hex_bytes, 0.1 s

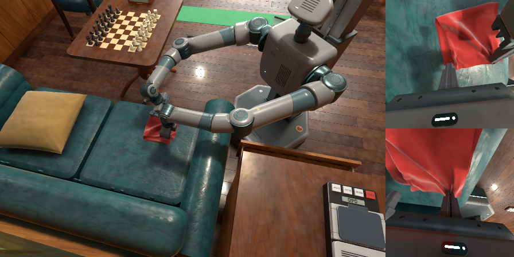R -157 1120 715, 47 88 -12, 24 0 97, 2. L -191 1095 568, -13 99 3, 26 0 97, 0. Camera 1604, -4 87 49, 100 5 0

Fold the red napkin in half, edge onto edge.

7FA7DC80A8108777F7FFF800800800800800800FF1
